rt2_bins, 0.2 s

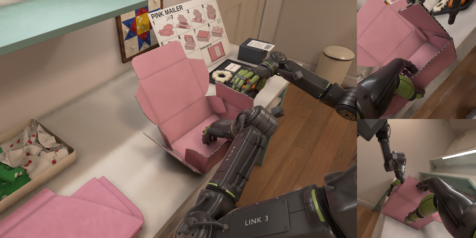R 425 -148 102, 4 77 -64, 4 64 77, 92, tips 15 -7 125, 21 101 125, 4 101 125, -12 102 122, -28 101 104. L 399 9 14, 6 -2 -100, -96 26 -6, 58, tips 16 -15 124, 20 -87 125, 4 -89 125, -12 -82 121, -28 -84 109. Base. Camera 134 528 596, 50 -58 -64, -76 -65 0

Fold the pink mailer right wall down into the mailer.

0 128 128 128 128 128 128 6 128 128 128 128 128 128 128 129 128 128 128 128 128 128 128 128 128 128 128 128 128 145 128 131 129 129 127 128 128 128 128 128 129 128 128 129 128 128 128 128
